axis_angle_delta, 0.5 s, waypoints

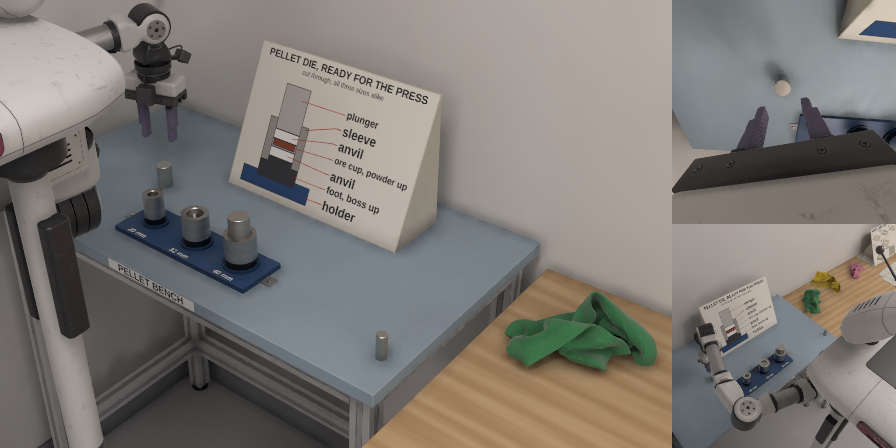R 671 265 124, -1 0 -100, 31 -95 -1, 47. Base. Camera -449 -1058 992, 66 52 -54, 62 -79 0

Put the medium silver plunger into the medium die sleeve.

position: 0.4 0.3 -8.2; rotation: 0.47 -0.52 0.71 0.8
base: 0.0 0.0 0.0
